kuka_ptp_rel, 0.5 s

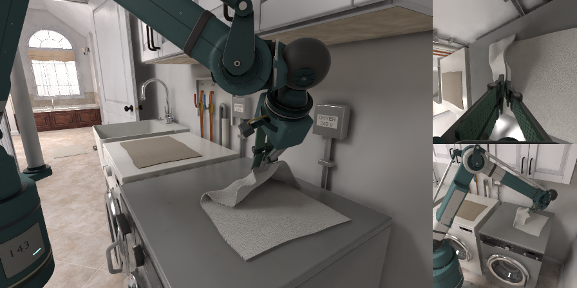R joints 1 35 125 34 103 -33, 851 148 979, -21 55 -80, 52 -63 -58, 3. Torso joints 99. Camera 872 -458 1200, -23 94 -26, 97 24 -1

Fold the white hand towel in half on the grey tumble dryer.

PTP_REL {A1 6.64, A2 -2.65, A3 4.49, A4 0.78, A5 -10.93, A6 3.85}
GRIP(1.7)
